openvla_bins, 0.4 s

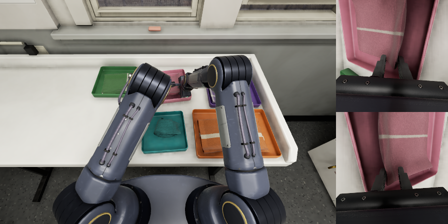R 72 -128 940, -17 6 98, -12 -99 4, 27. L -58 -113 929, 3 4 100, 12 99 -4, 26. Base. Head 0 56. Camera 749, 0 -56 -83

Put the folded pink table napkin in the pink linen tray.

130 135 115 128 128 128 62 130 135 115 128 128 128 60 128 128 128 128 128
